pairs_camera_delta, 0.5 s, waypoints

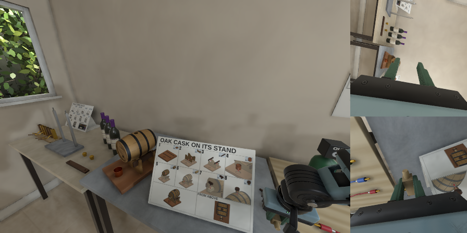R 330 335 414, 10 83 55, -92 -14 37, 23. L -742 246 115, 16 -31 94, 2 -95 -31, 46. Base. Camera 565, 0 -94 -34

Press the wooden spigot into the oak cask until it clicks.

R: position x=-34 y=-44 z=-19 rotation rx=-3.4 ry=-8.6 rz=+0.6 grip=-23 | L: position x=+173 y=-28 z=+55 rotation rx=-6.9 ry=+19.0 rz=+6.3 | base forward=+0 left=+0 turn_left=+0.0
